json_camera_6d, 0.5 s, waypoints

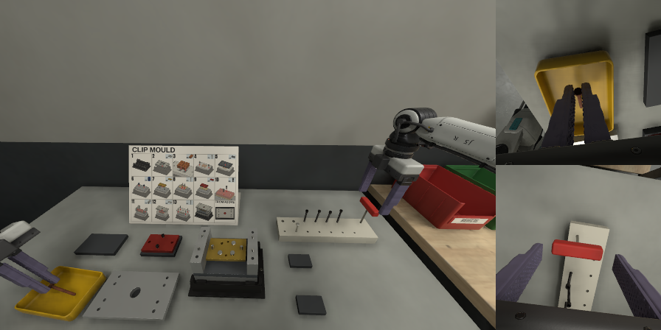R 412 111 544, 0 86 51, -1 51 -86, 97. L -519 308 427, 34 83 45, 13 -51 85, 11. Base. Camera 527, 0 -86 -51
{"right": {"position": [0.412, 0.111, 0.544], "rotation": [1.000, 0.009, -0.006, -0.010, 0.513, -0.858], "gripper": 0.097}, "left": {"position": [-0.519, 0.308, 0.427], "rotation": [-0.931, 0.232, 0.281, 0.130, -0.510, 0.850], "gripper": 0.011}, "base": [0.000, 0.000, 0.000]}

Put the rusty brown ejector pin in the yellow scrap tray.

{"right": {"position": [0.412, 0.111, 0.544], "rotation": [1.000, 0.009, -0.006, -0.010, 0.513, -0.858], "gripper": 0.097}, "left": {"position": [-0.526, 0.323, 0.436], "rotation": [-0.932, 0.232, 0.280, 0.129, -0.510, 0.850], "gripper": 0.021}, "base": [0.000, 0.000, 0.000]}
